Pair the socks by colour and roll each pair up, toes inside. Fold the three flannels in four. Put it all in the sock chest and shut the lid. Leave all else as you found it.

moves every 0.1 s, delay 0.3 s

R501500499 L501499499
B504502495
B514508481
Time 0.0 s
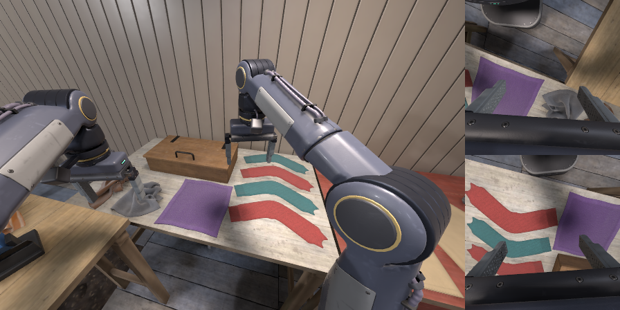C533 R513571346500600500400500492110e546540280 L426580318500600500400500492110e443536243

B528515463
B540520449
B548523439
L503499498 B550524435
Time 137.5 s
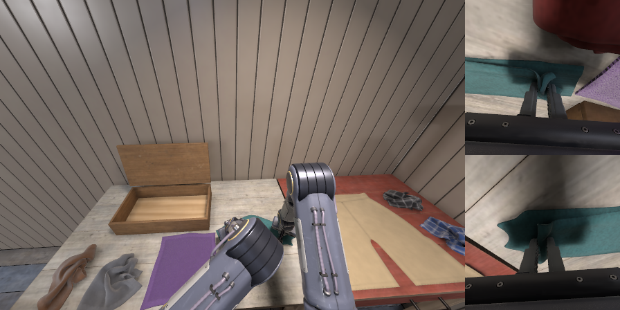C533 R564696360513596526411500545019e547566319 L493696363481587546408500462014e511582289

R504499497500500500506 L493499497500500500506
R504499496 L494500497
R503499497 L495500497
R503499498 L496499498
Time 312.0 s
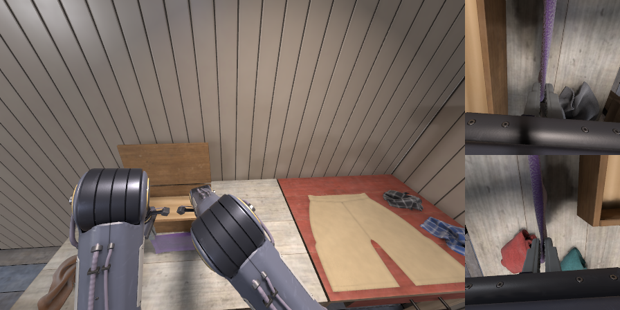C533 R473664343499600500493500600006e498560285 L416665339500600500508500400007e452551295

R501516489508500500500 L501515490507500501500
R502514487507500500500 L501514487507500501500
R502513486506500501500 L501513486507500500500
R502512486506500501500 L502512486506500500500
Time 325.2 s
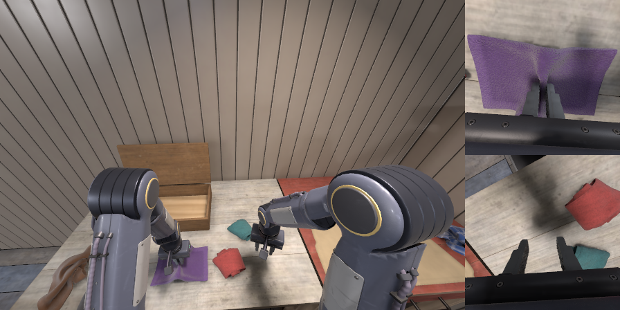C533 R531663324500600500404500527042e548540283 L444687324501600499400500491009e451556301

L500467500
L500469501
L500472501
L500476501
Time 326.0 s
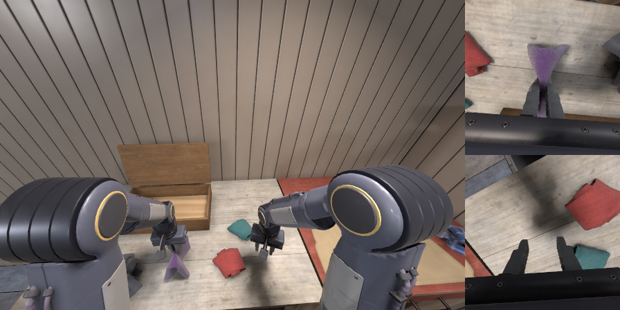C533 R531663325500600500404500527042e548540283 L444663325501600500400501492009e451542280

hold
hold
hold
hold
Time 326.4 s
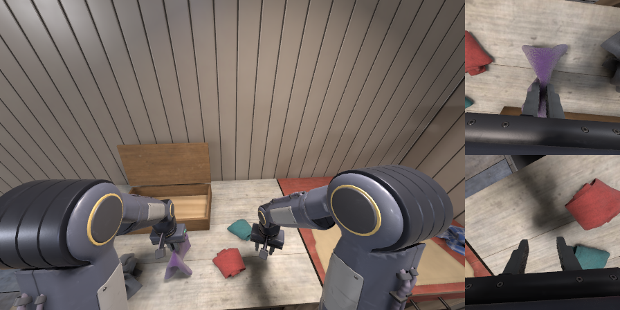C533 R531663325500600500404500527042e548540283 L444662325501600499400500492009e451542278

hold
hold
hold
hold
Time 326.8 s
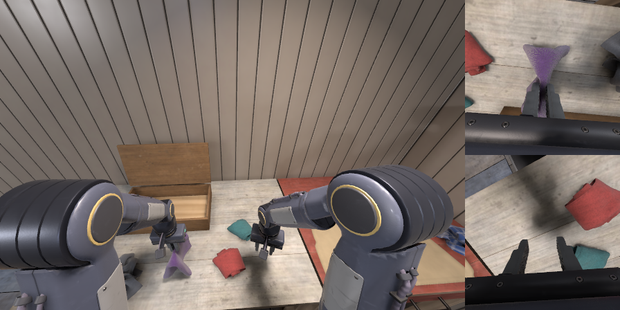C533 R531663325500600500404500527042e548540283 L444662325501600499400501492009e451542278

hold
hold
hold
hold
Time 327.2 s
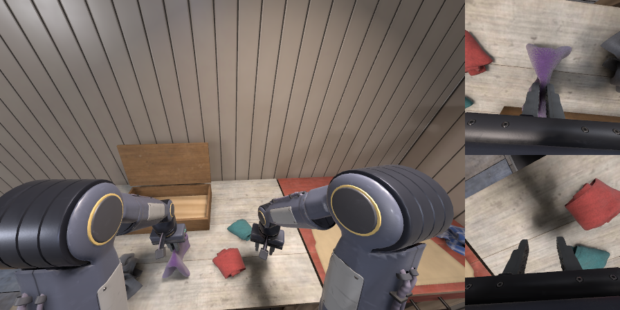C533 R531663325500600500404500527042e548540283 L444662325501600499400501492009e451542278

hold
hold
hold
hold
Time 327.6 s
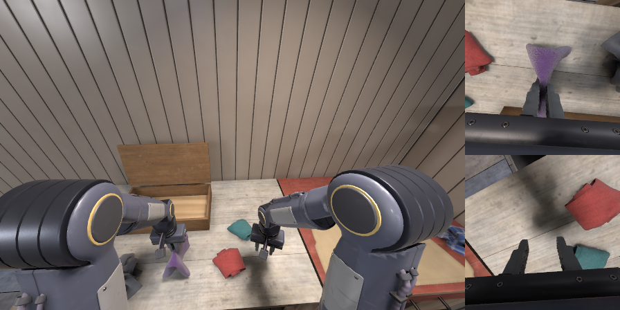C533 R531663325500600500404500527042e548540283 L444662325501600499400501492009e451542278

hold
hold
hold
hold
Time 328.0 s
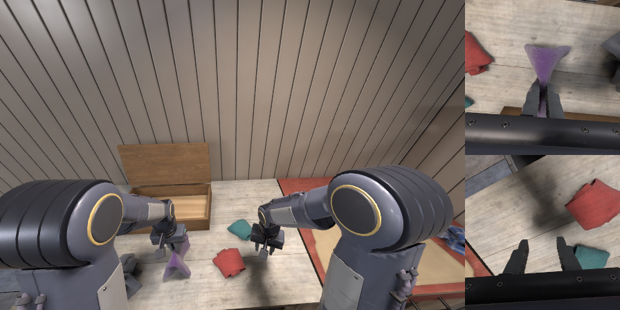C533 R531663325500600500404500527042e548540283 L444662325501600499400501492009e451542278

hold
hold
hold
hold
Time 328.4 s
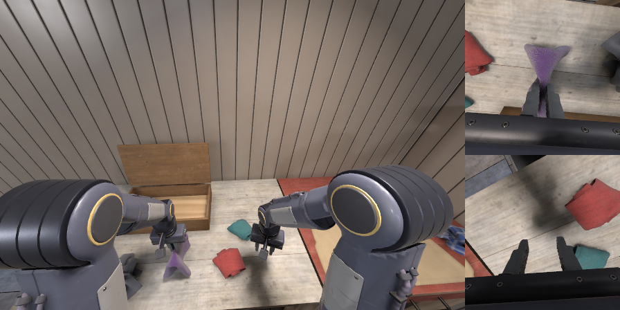C533 R531663325500600500404500527042e548540283 L444662325501600499400501492009e451542278

hold
L499490501501501501500
L498479503
L496466507502500500500e495492478
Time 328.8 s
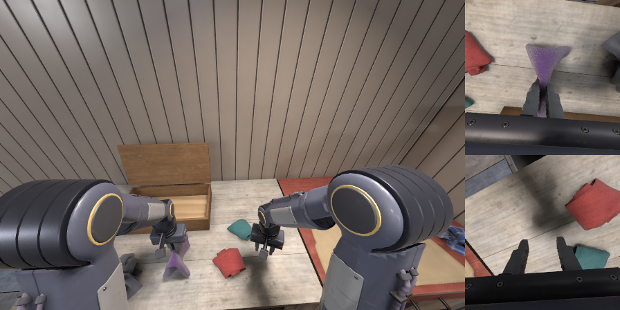C533 R531663325500600500404500527042e548540283 L444662325501600499400501492009e451542278

L493459511502500500500
L491457514
L490462516502500501500
L489467519503500501500
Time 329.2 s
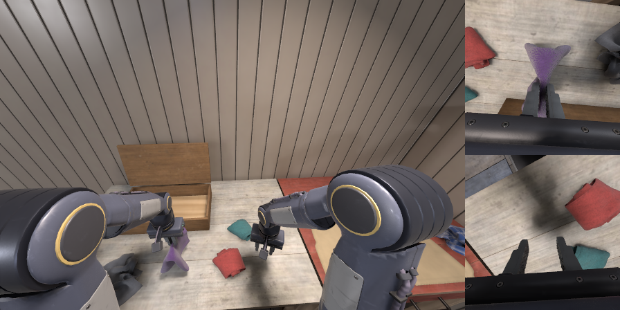C533 R531663325500600500404500527042e548541283 L443652328500600502400500492009e449539272

L489475520
L487483523502500500500
L486488527503500500500
L484491531503500501500
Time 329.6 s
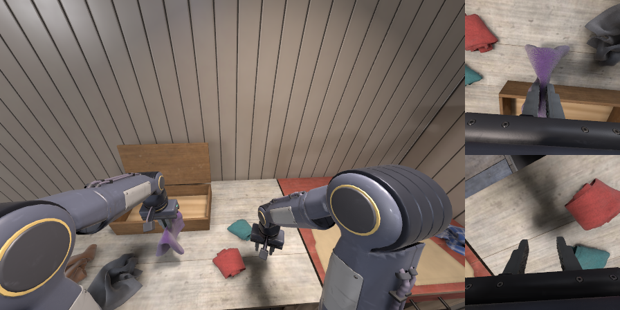C533 R531663325500600500404500527042e548541283 L438637336499600505400500493009e445538266

L482491535503500501500
L480492538503500500500
L479493540503500500500
L479495541503500500500e501517534
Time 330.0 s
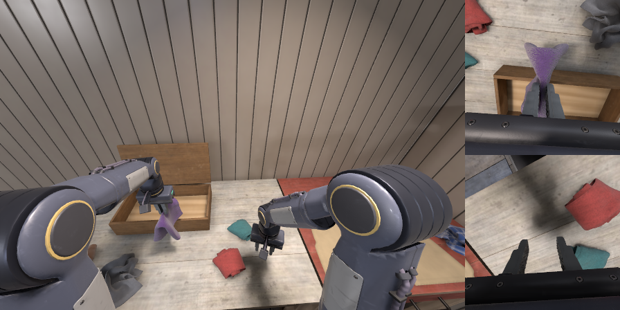C533 R531663325500600500404500527042e548541283 L432632348499600507400499493009e446539272

L480496539503500500500e500518533
L481497536503500500500
L482498533503500501500
L481502532503500501500
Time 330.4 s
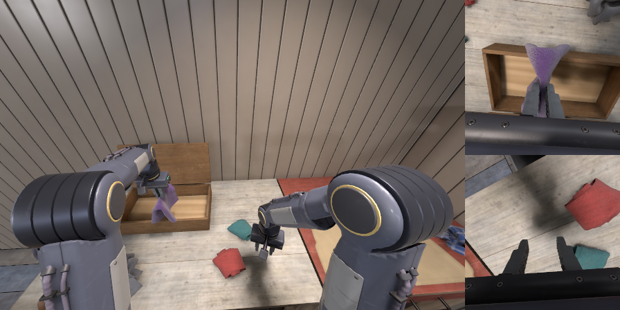C533 R531663324500600500404500527042e548540283 L423629365499599511400500493009e446545286

L481506533
L481511532502500500500
L481514531
L483516528502500500500
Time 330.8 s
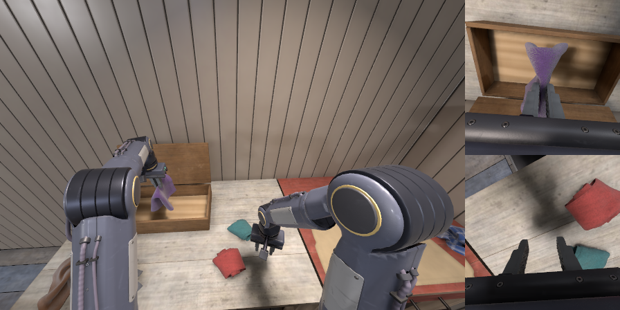C533 R531663324500600500404500527042e548540283 L415630380498599514400499493009e444553298

L487518523502500500500
L492518517
L496519512
L498521508
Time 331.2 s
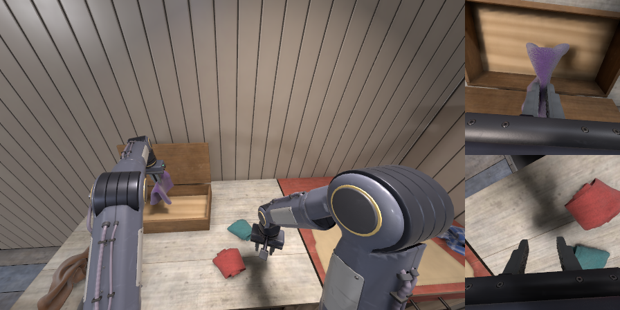C533 R531663324500600500404500527042e548540282 L407637393499599516400500493009e438566310

L499523505501500500500
L500525503
L500524503
L501525501500500501500
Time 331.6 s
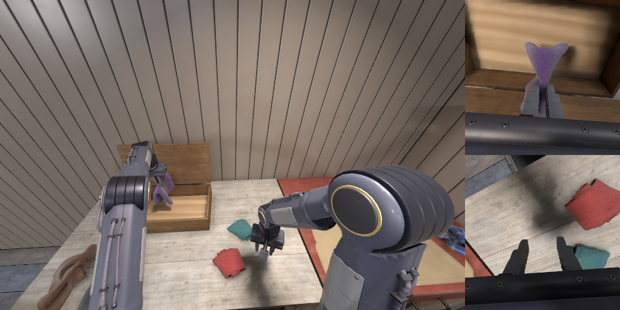C533 R531663324500600500404500527042e548540282 L405646398499599517400500493009e436574316

L500520500500500502500
L501511499
hold
L500499499
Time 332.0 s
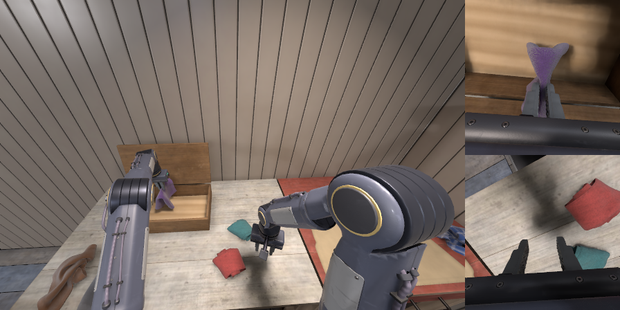C533 R531663324500600500404500527042e548540282 L405656399498599517400499493009e435578318

hold
hold
L505505499500499503500e511503503
L509512499500499506500
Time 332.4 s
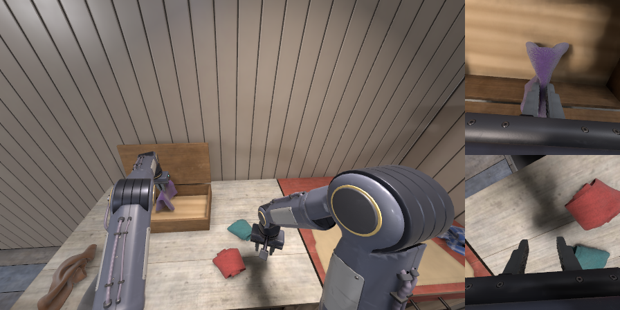C533 R531663324500600500404500527042e548540282 L405658399497599517400498493009e436579319

L514515500500499507500
L514514500500499507500
L515513500500499506500
L515513500500499506500
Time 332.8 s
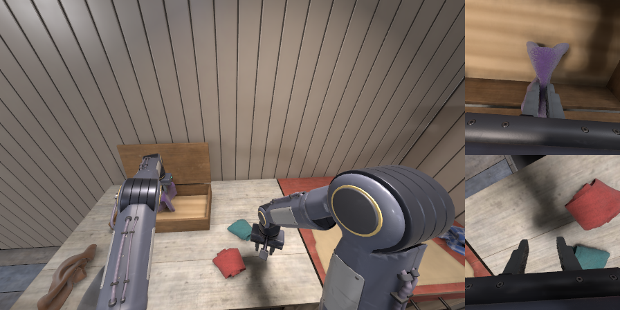C533 R531663324500600500404500527042e548540282 L408662399492598517401493492009e440580320

L515512500500499505500
L515513500500499505500
L515512500500499505500
L515512500499499504500
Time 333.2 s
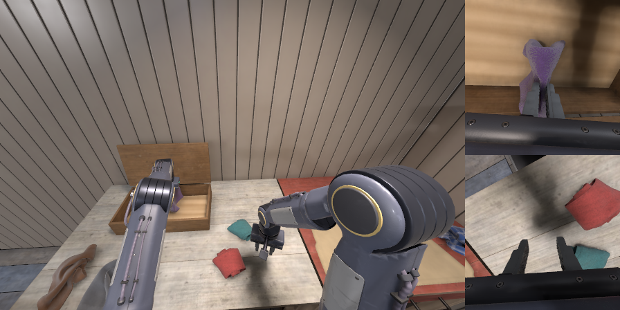C533 R531663324500600500404500527042e548540282 L414668400483597516402484490009e448581321

L516511500500499504500
L516511500500499504500
L516510500500500504500
L516510500500500504500
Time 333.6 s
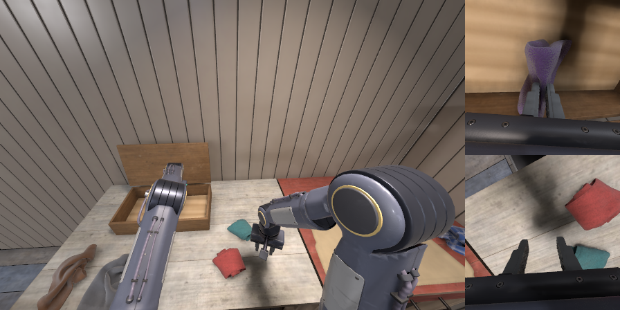C533 R531663324500600500404500527042e548540282 L420673400477596515403478489009e455585323

L517510500
L517511500
L517511500
L517510500
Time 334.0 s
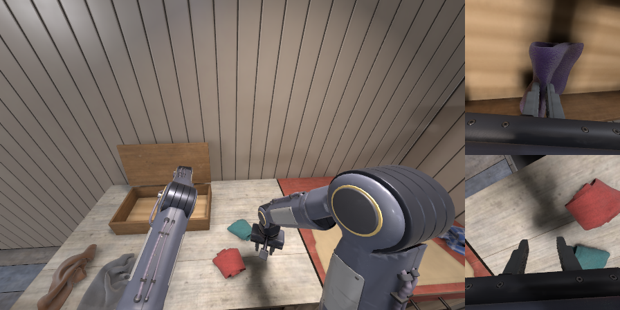C533 R531663324500600500404500527042e548540282 L427678401471595515404473489009e462588323

L518510500
L518510501
L518509501
L518508500
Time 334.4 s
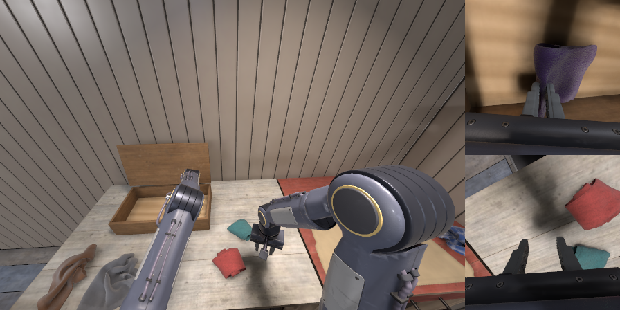C533 R531663324500600500404500527042e548540282 L434683401471595515404473489009e466592324

L517507500500500498500
L518508500500500496500
L518507500500501495500
L517507500501501496500
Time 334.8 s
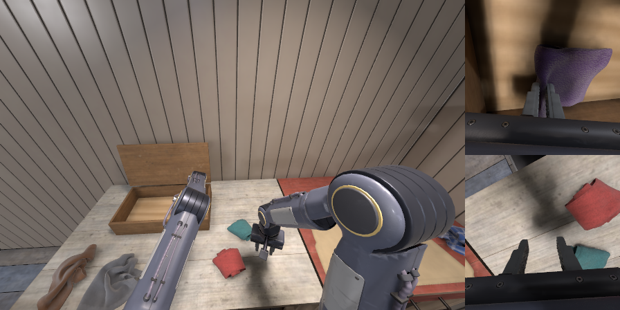C533 R531663324500600500404500527042e548540282 L442687402471595515404473489009e470595324

L515505500501501496500e504506502
L515506500500500497500
L511505500500500498500
L507504499
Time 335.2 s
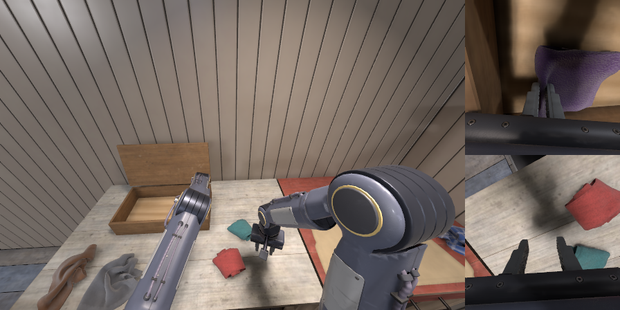C533 R531663324500600500404500527042e548540282 L449690403478596516403479490009e471597324

L503503499501500500500
L502502499
hold
hold
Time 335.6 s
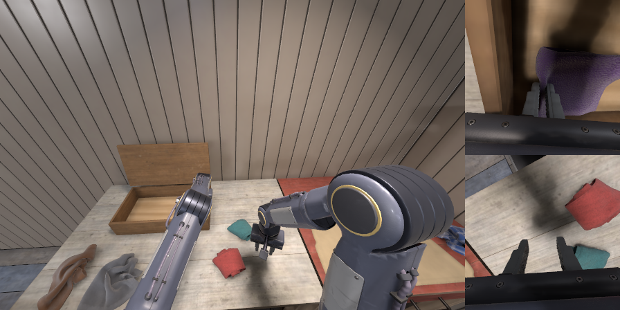C533 R531663324500600500404500527042e548540283 L453691403482597515402483490009e471598325

L500500499499501494500
L500498499498501488500
L498496499498501490500
hold
hold
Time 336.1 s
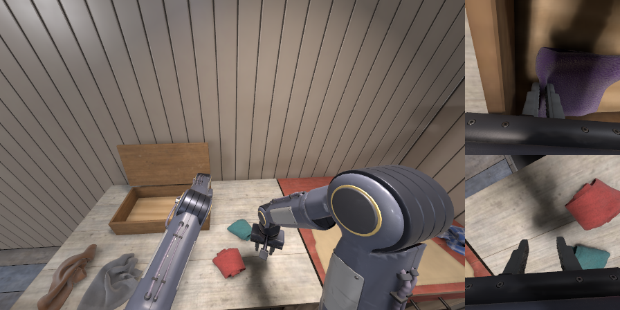C533 R531663324500600500404500527042e548540283 L454692403485598515401487491009e469597325

hold
hold
hold
L498499499
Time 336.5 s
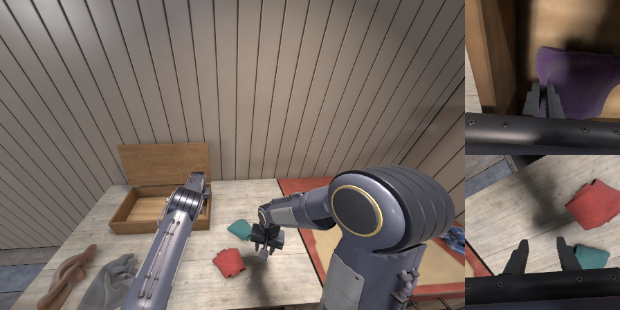C533 R531663324500600500404500527042e548540282 L453691403494599513400495492009e465596325

hold
hold
hold
L500498499500500500518
L500497499500500500519
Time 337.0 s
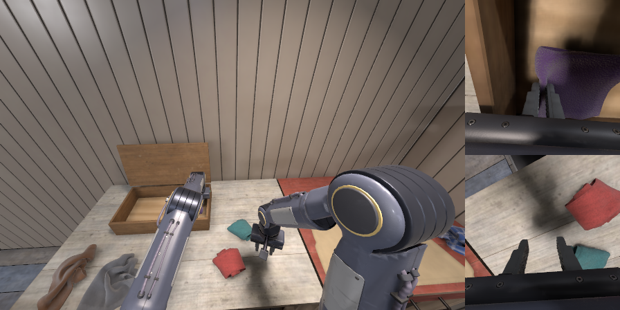C533 R531663324500600500404500527042e548540282 L453691403494599513400495492009e464596326

L501497499
L503496499501500499521
L504493499
L505489499500500499500
L504486499500500498500
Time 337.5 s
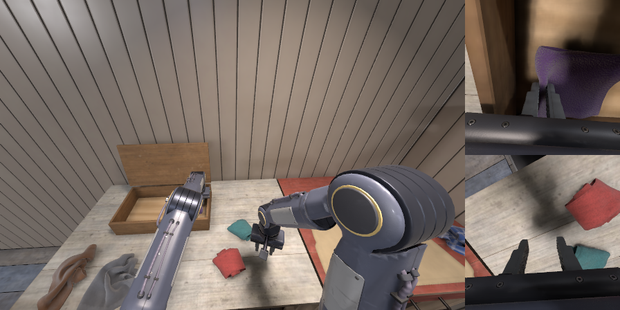C533 R531663324500600500404500527042e548540282 L453690403494599513400495492017e464596325

L503484498500501497500
L501482497
L500479497501500498504
L495476495
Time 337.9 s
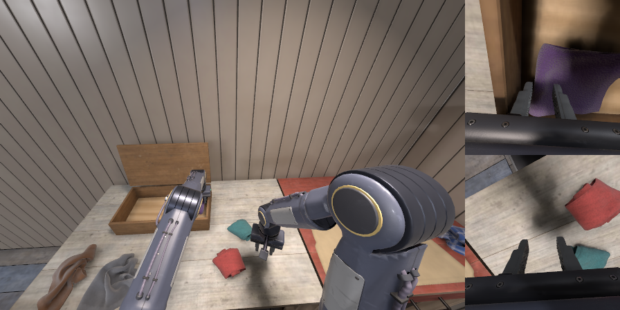C533 R531663324500600500404500527042e548540282 L455686403496599514400497492030e464593324

L490472492501500499505
L484470490
L482470490501500500500
L480473491
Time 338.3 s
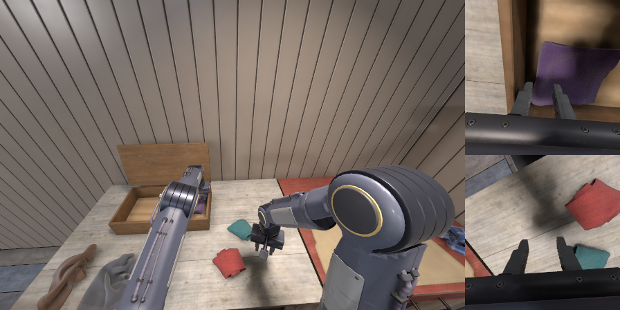C533 R531663324500600500404500527042e548540282 L455678402499599515400500492030e463586322

L479477493501500501504
L478481494
L479484495501500500500
L484488496
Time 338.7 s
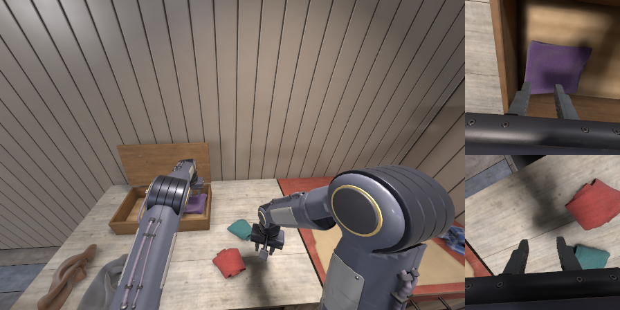C533 R531663324500600500404500527042e548540282 L447666398499599516400501492035e459576318

L489492497
L494496498
hold
hold
